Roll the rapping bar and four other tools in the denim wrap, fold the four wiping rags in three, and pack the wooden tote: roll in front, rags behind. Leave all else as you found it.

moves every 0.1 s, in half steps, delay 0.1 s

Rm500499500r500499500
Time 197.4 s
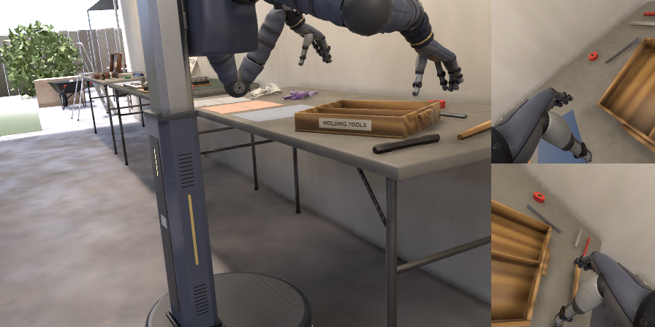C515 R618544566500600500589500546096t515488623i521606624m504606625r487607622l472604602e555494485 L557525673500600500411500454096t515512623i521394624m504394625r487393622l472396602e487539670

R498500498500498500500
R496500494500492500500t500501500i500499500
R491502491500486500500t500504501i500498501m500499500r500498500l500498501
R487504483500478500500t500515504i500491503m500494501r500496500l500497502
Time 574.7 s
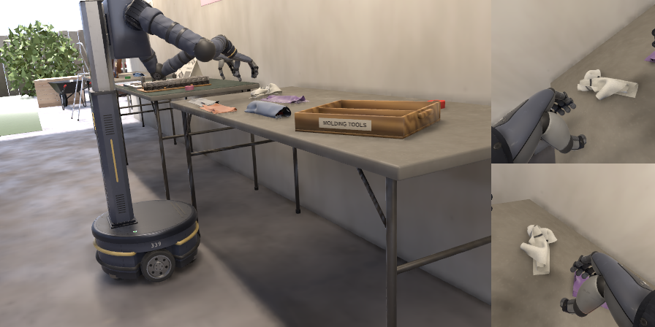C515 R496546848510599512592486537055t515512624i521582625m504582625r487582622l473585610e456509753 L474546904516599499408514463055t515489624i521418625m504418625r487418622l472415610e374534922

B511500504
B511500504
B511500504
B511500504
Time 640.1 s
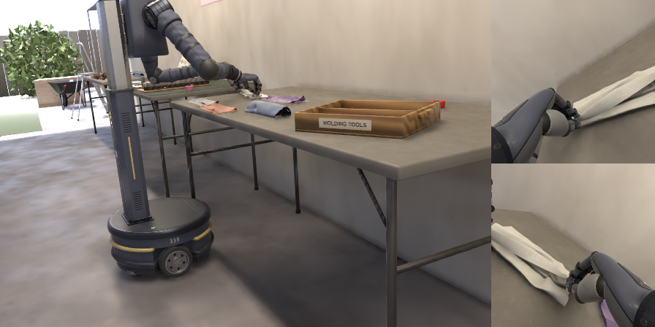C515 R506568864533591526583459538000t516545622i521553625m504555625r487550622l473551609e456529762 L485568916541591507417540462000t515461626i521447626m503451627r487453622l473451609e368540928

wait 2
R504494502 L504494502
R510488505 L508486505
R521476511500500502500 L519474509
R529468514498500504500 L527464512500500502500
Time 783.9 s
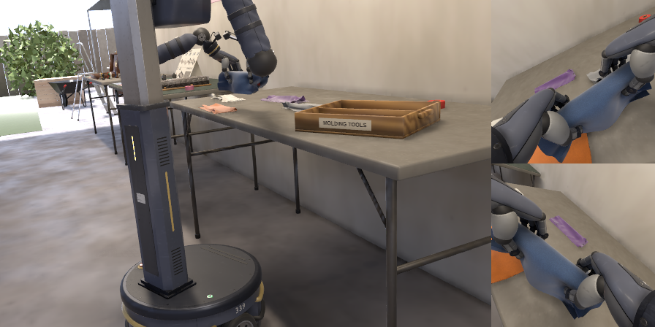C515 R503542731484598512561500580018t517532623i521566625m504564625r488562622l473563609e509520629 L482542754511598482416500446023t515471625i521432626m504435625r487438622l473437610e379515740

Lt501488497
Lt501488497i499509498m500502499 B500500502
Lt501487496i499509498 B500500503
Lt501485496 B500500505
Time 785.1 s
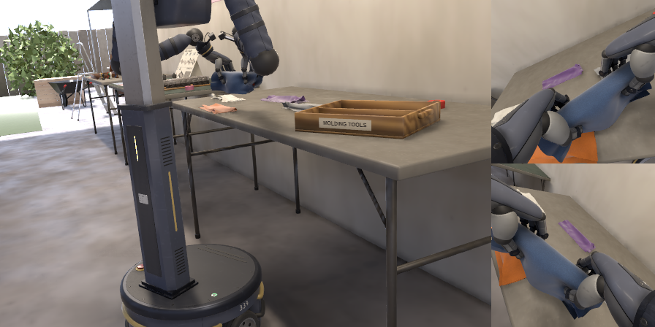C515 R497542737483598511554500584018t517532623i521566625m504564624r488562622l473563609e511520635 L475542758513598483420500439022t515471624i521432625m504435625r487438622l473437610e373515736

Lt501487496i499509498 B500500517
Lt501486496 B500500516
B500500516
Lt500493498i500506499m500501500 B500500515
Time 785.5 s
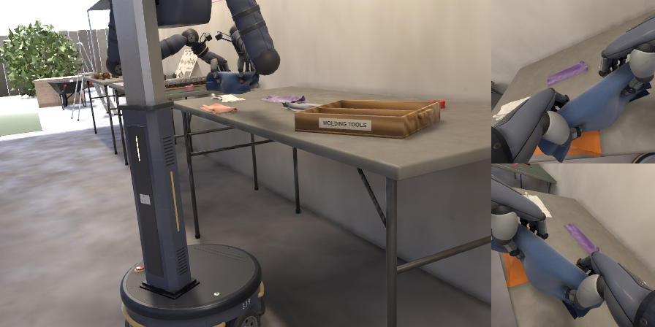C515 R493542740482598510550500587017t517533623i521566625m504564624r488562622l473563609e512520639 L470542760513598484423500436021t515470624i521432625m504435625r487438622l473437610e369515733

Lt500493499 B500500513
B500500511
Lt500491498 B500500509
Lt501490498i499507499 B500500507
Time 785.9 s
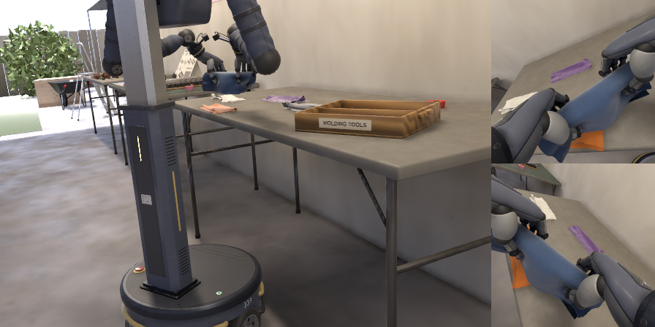C515 R490542742482598510547500588017t517532623i521566625m504564624r488562622l473563609e513520643 L466542762514598484426500433023t515471624i521432625m504435625r487438622l473437610e366515731

Lt501488497i499508498
Lt501487497m500502499 B500500501
Lt501486496i500509498 B500500502
Lt501485496i500509498 B500500504
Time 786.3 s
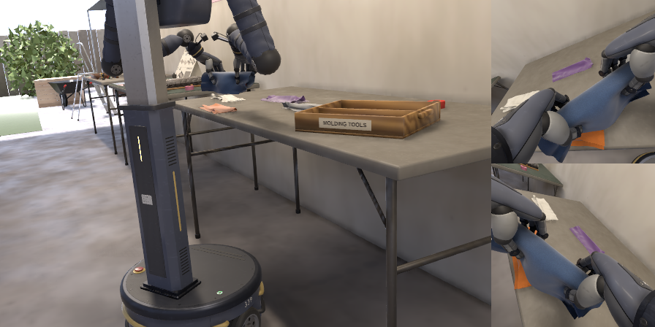C515 R489542743482598509546500589017t517532623i521566625m504564624r488562622l473563609e513520644 L465542762514598485427500432022t515471624i521433625m504436625r487438622l473437610e365515730

Lt501484495i499510498m500502499 B500500506
Lt501490498i499507499m500501500 B500500509
Lt500493498i499506499 B500500511
Li500506499 B500500513
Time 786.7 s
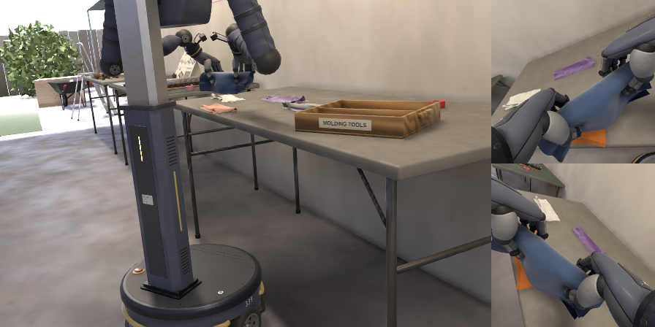C515 R487542744481598509544500590017t517533623i521566625m504564624r488562622l473563609e513520645 L463542763514598485428500431022t515471624i521432626m504435625r487438622l473437610e364515729

Lt501492498i500507499 B500500515
Lt501490498 B500500516
Lt501489497i499508498 B500500517
Lt501488497m500502499 B500500517
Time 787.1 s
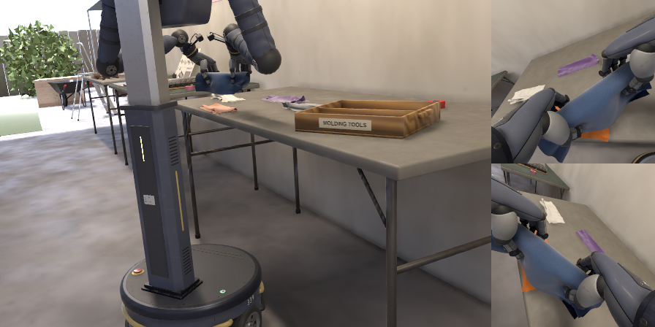C515 R484542747481598508540500592017t517532623i521566625m504564624r488562622l473563609e514520649 L458542764515598485431500427022t515471624i521432626m504435625r487438622l473437610e361515726

Lt501487497i499509498 B500500517
Lt501486496 B500500517
Lt501485496i500510498m500502499 B500500516
Lt501483495 B500500515
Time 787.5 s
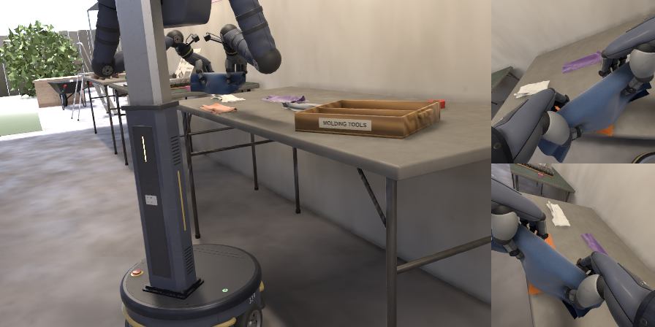C515 R479542749481598507535500594017t517533623i521566625m504564624r488562622l473563609e514520653 L453542765516598486435500424021t515471624i521433625m504436625r487438622l473437610e358515722

Lt501489497i500508498 B500500513
Lt500493499i499506499m500501500 B500500512
B500500509
Lt500492498 B500500507
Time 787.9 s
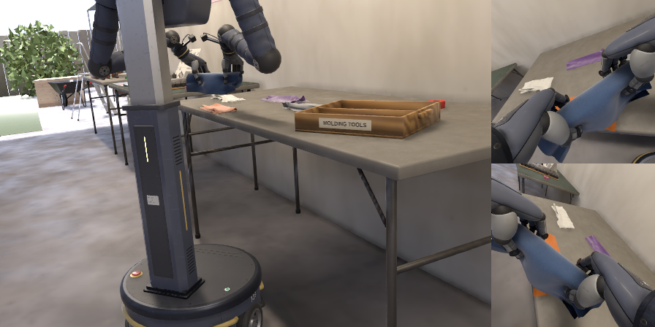C515 R475542751480598507532500595017t517532623i521566625m504564624r488562622l473563609e515520656 L448542766516598487438500422022t515471624i521432625m504436625r487438622l473437610e355515719

Lt501490498i500507499 B500500504
Lt501489497
Lt501488497i500508498 B500500502
Lt501487497i499509498m500502499 B500500503
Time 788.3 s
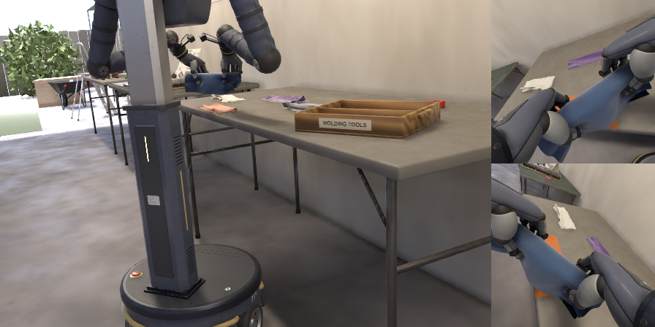C515 R475542752480598506531500595017t517532623i521566625m504564624r488562622l473563609e515520658 L447542766517598487439500421022t515471624i522432626m504435625r487438622l473437610e355515718

Lt501486496 B500500506
Lt501485496i499510498 B500500508
Lt501484495 B500500511
Lt501489497i500508498 B500500513
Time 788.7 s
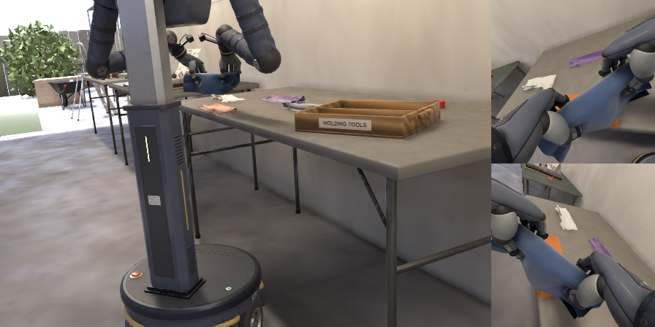C515 R473542752480598506529500596017t517533623i521566625m504564624r488562622l473563609e515520659 L445542767517598487440500420022t515471624i521432626m504436625r487438622l473437610e354515717

Lt501493499i500506499m500501500 B500500515
B500500516
Lt500491498 B500500516
Lt500490498i499507499 B500500517
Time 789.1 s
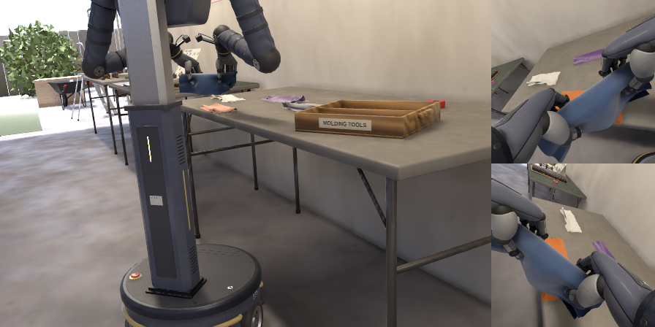C515 R469542754480598505524500597017t517532623i521566625m504564624r488562622l473563609e515520662 L440542767517598488444500417023t515472624i522432626m504436625r487439622l473437610e351515714

Lt501488497i499508498 B500500517
Lt501487497 B500500517
Lt501486496i499509498m500502499 B500500517
Lt501485496i499509498 B500500516
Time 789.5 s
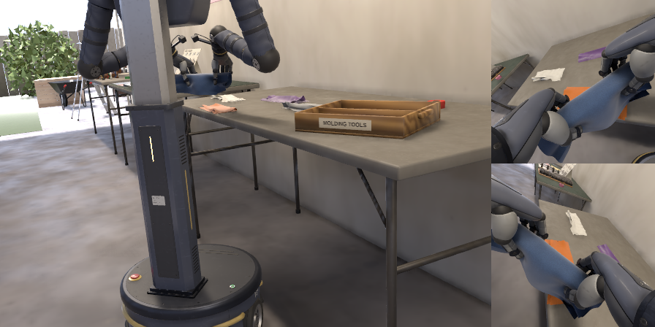C515 R464542756480598504520500598017t517533623i521566625m504564624r488562622l473563609e514520667 L435542768518598489448500414022t515471624i521432625m504436625r487438622l473437610e349515710

Lt501485496i499510498 B500500514
Lt501489498i500508499m500501500 B500500512
Lt501493499i500506499 B500500510
B500500508
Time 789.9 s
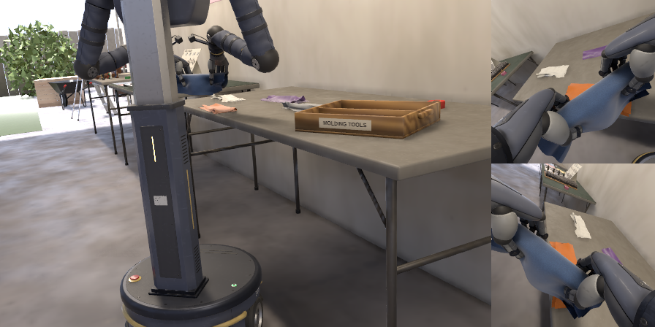C515 R460542757480598503516500599017t517533623i521566625m504564624r488562622l473563609e514520670 L431542768518598490452500412022t515471624i521432626m504435625r487438622l473437610e347515706

Lt501490498i499507499 B500500506
Lt501489497i499508498
Lt501488497 B500500502
Lt501487496i500509498m500502499 B500500502
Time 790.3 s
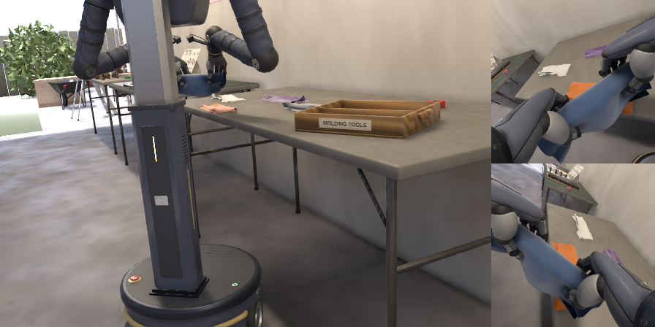C515 R458542758480598503514500599017t517533623i521566625m504564624r488562622l473563609e514520672 L429542768518598490453500412022t515471624i521432626m504436625r487438622l473437610e346515705

Lt501486496i500509498 B500500504
Lt501485496i499510498 B500500507
Lt501487497i499509498 B500500510
Lt500493499i499506499m500501500 B500500512
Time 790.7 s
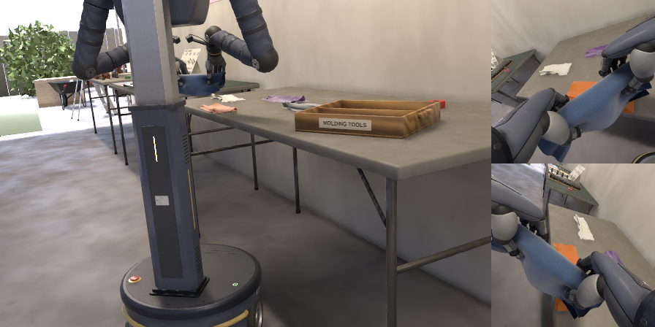C515 R457542758480598503513500599017t517533623i521566625m504564624r488562622l473563609e513520673 L427542768518598490454500411021t515471624i521432625m504436625r487438622l473437610e345515704

B500500513
Lt501491498i500507499 B500500515
Lt501489497 B500500516
Lt501488497i500508498 B500500517
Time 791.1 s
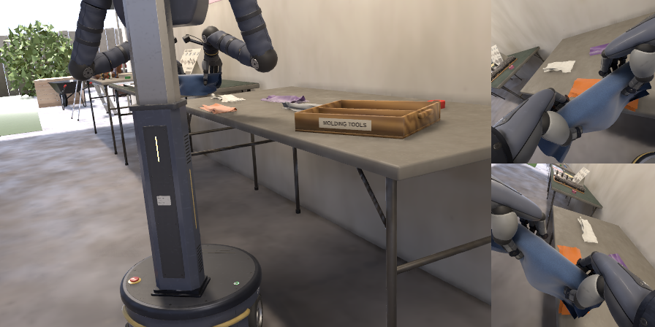C515 R453542759479598502509500600017t517533623i521566625m504564624r488562622l473563609e513520676 L423542768519598491458500409023t515471624i521432626m504436625r487439622l473437610e343515701

Lt501487497i499509498m500502499 B500500517
Lt501486497 B500500517
Lt501485496i499510498 B500500517
Lt501484496m500503499 B500500516
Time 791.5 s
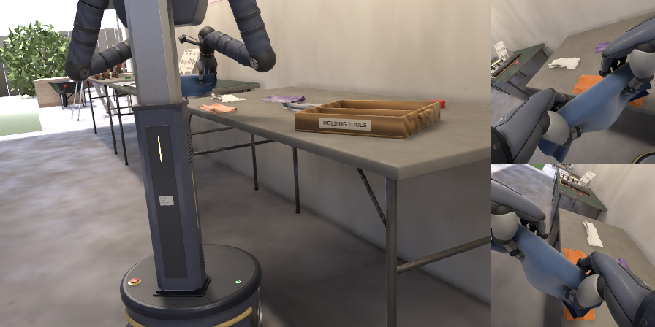C515 R448542760479598501503500600017t517533623i521566625m504564624r488562622l473563609e512520680 L417542767519598492463500407022t515471624i521432626m504436625r487438622l473437610e341515696

Lt501483495i499511497 B500500515
Lt501488497i500509498m500502499 B500500513
Lt501493498i500506499m500501500 B500500512
B500500510
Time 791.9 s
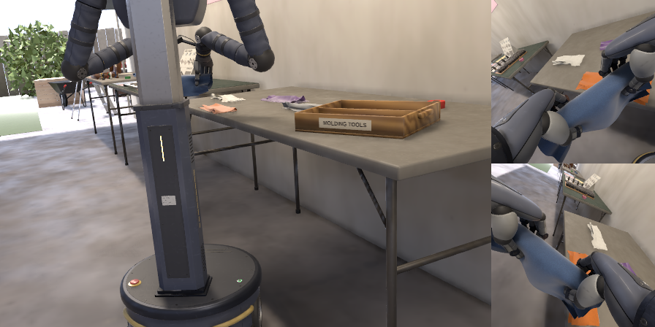C515 R443542761479598500499500600017t517532623i521566625m504564624r488562622l473563609e511520684 L413542766520598493467500406021t515471624i521433625m504436625r487439622l473437610e340515692

Lt501491498 B500500507
Lt501489498i499507499 B500500504
Lt501488497i499508498
Lt501487497 B500500502
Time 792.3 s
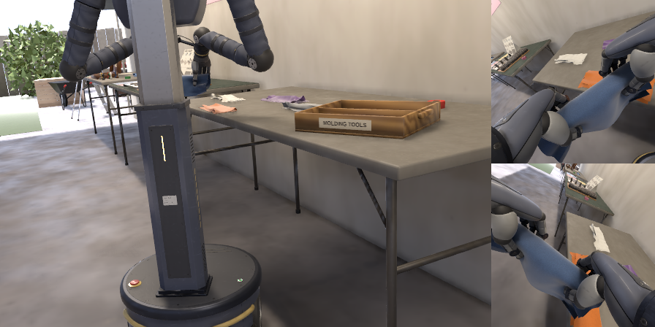C515 R441542761479598499497500600017t517532624i521566625m504564624r488562622l473563609e510520686 L411542766520598493468500405022t515471624i521432626m504436625r487438622l473437610e339515690

Lt501486496i500509498m500502499 B500500503
Lt501485496i500509498 B500500506
Lt501484496i499510498m500503499 B500500508
Lt501483495 B500500511
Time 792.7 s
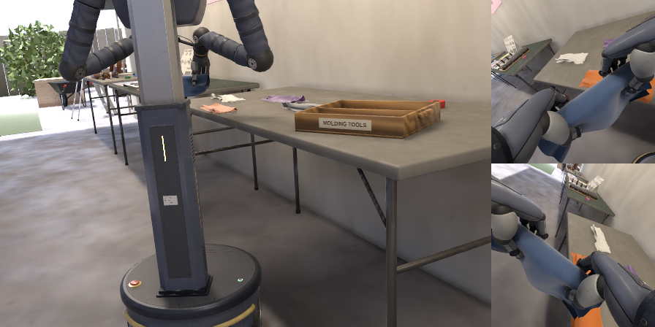C515 R440542761479598499496500600017t517532623i521566625m504564624r488562622l473563609e510520687 L409542766520598494470500405021t515471624i522433625m504436625r487438622l473437610e339515689

B500500513
Lt501489497i500508498m501501499 B500500515
Lt501493499i500506499m501500500 B500500515
B500500516
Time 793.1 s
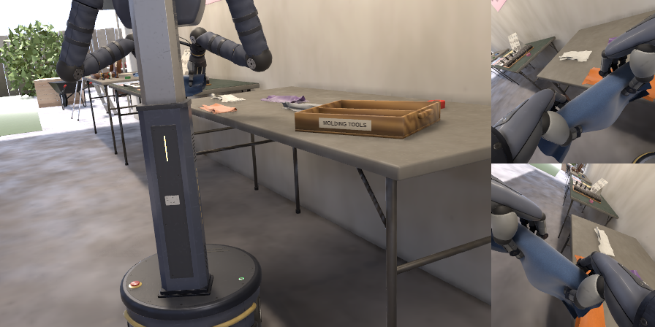C515 R436542762479598498492500600017t517532623i521566625m504564624r488562622l473563609e509520689 L405542765520598494473500404022t515471624i521433625m504436625r487438622l473437610e338515686

Lt501491498m500501500 B500500517
Lt501489497i499508498 B500500518
Lt501488497 B500500517
Lt501487497i499509498m500502499 B500500516
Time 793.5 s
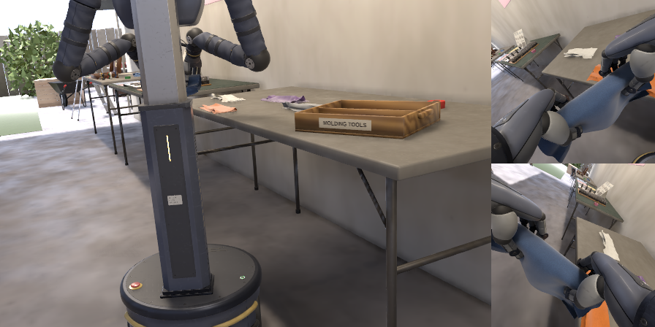C515 R431542762480598497487500599017t517532624i521566625m504564624r488562622l473563609e507520693 L400542764520598495478500402022t515471624i521432625m504435625r487438622l473437610e337515681

Lt501486496 B500500515
Lt501485496i500510498 B500500514
Lt501484496m500503500 B500500512
Lt501487497i500509499m500502500 B500500509
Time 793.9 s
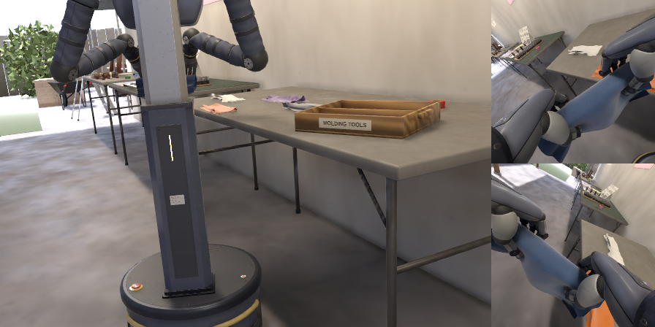C515 R426542762480598496483500599017t517532623i521566625m504564624r488562622l473563609e506520697 L395542762521598496483500402021t515471624i521433625m504436625r487438622l473437610e336515677

Lt501493498i499506499m500501500 B500500507
Lt501492498 B500500505
Lt501490498i499508498r500502500l500501500
Lt501489497 B500500501
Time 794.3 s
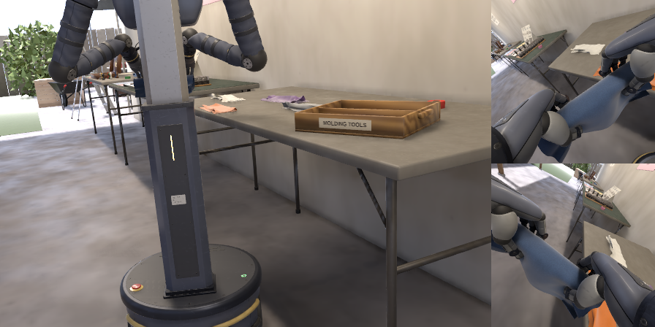C515 R424542762480598496481500598017t517532624i521566625m504564624r488562622l473563609e505520699 L393542762521598497484500401022t515471624i521432626m504436625r487439622l473437610e335515675

Lt501488497i500508498m500502499 B500500503
Lt501486497i500509498 B500500506
Lt501487497 B500500508
Lt500492498i499506499m500501500 B500500510
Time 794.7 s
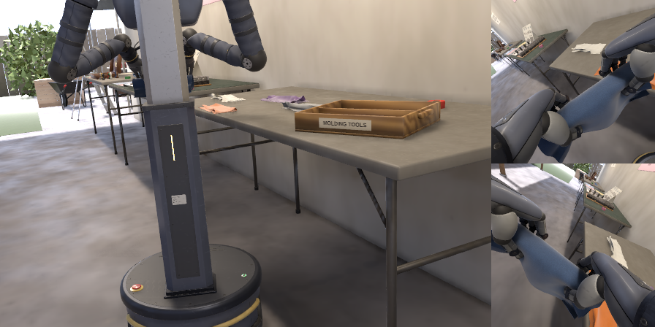C515 R423542762480598496480500598017t517532623i521566625m504564624r488562622l473563609e504520699 L392542761521598497486500401022t515471624i521433625m504436625r487439622l473438610e335515674

B500500512
Lt501491498 B500500514
Lt501489498i500507499 B500500516
Lt501488497i500508498 B500500517
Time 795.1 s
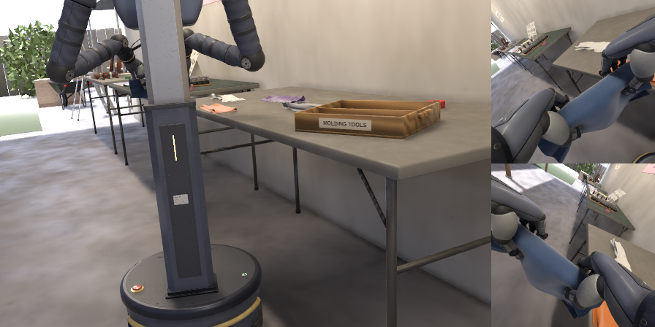C515 R419542761480598495476500597017t517532623i521566625m504564624r488562622l473563609e503520702 L389542760521598498489500401022t515472624i521433626m504436625r487439622l473438610e335515671

Lt501487497m500502499 B500500517
Lt501486497i499509498 B500500517
Lt501485496i499509498 B500500517
Lt501489498i499507499m500501500 B500500517
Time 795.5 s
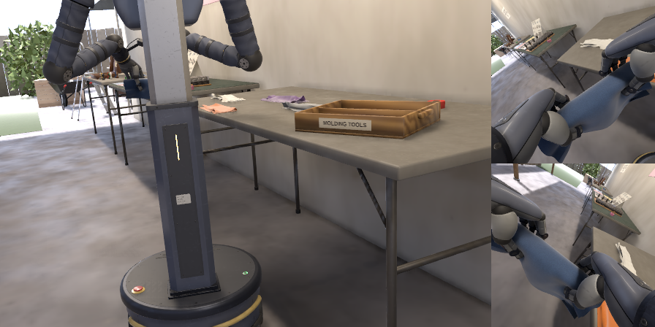C515 R414542761480598494471500596017t517532623i521566625m504564624r488562622l473563609e501520705 L383542757521598499494500400022t515471624i521433625m504436625r487439622l473438610e334515666

Lt501492498i500506499 B500500516
B500500514
Lt501490498i500507499 B500500512
Lt501489497i499508498m500501499 B500500511
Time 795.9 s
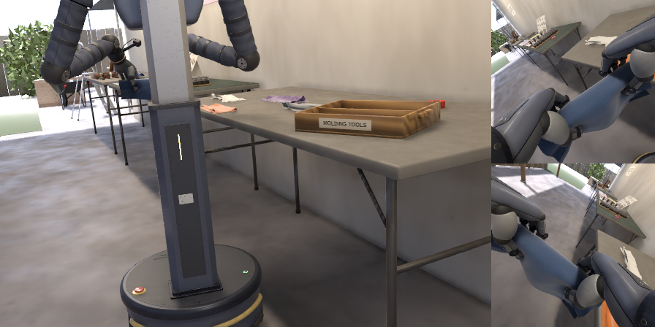C515 R410542760481598493467500594017t517532623i521566625m504564624r488562622l473563609e499520709 L379542755521598500499500400022t515472624i521432626m504436625r487439622l473438610e334515661

Lt501488497 B500500509
Lt501487497i499509498m500502499 B500500506
Lt501486496 B500500503
Lt501485496i500510498 B500500502
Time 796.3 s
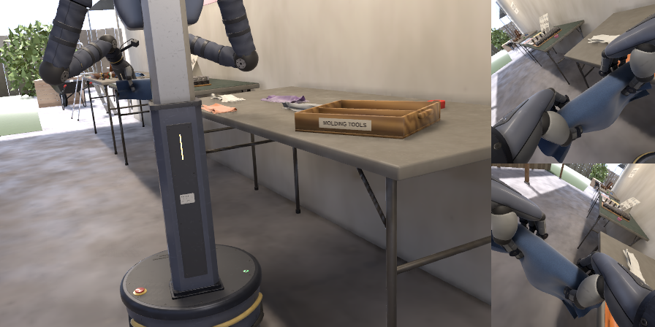C515 R407542759481598493465500594017t517532623i521566625m504564624r488562622l473563609e497520711 L377542754521598500501500400022t515471624i521433625m504436625r487439622l473438610e334515659

Lt501487497i500509498 B500500503
Lt500492499i500506499m500501500 B500500507
B500500512
Lt501491498 B500500517
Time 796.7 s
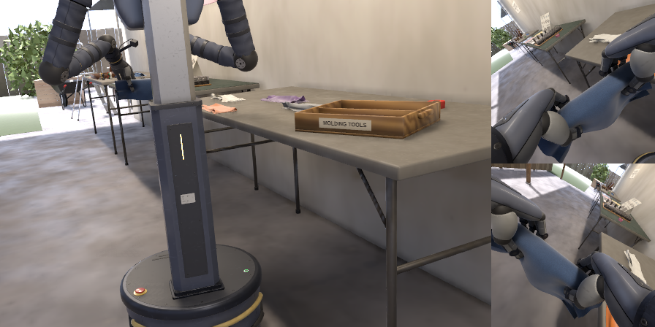C515 R406542759481598492463500593017t517532623i521566625m504564624r488562622l473563609e497520711 L375542753521598500503500400022t515472625i522432626m504436625r487439622l473438610e334515658

Lt501489497i499507498 B500500520
Lt501488497i499508498 B500500523
L500498498t501487497i499509498m500502499 B500500525
R500498500 Lt501486496 B500500526
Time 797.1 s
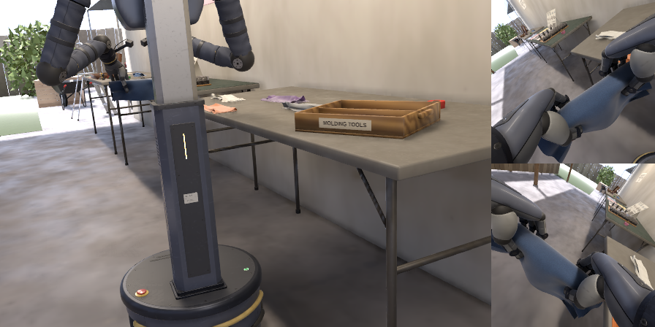C515 R400542757481598491458500591017t517532623i521566625m504564624r488562622l473563609e494520715 L370542750521598502509500400022t515471624i521433625m504436625r487439622l473438610e334515652

Lt501489497i500508498 B500500527
Li500508499m500501500 B500500527
Lt500492498i500506499 B500500526
B500500524
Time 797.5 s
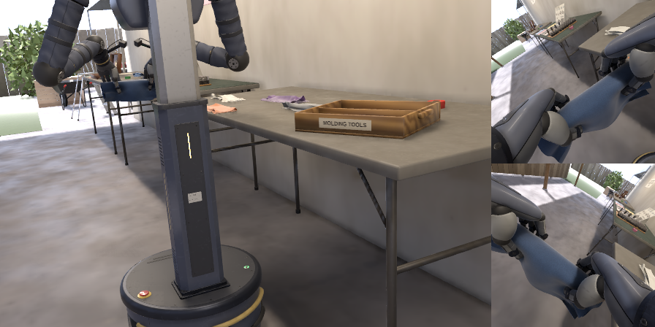C515 R392542755482598490451500587017t517532623i521566625m504564624r488562622l473563609e489520720 L363542745521598503517500401022t515471624i521432626m504436625r487439622l473438610e335515645

Lt501491498 B500500522
Lt501489498i499508499 B500500519
Lt501488497i499508498 B500500515
Lt501487497i499509498m500502499 B500500511
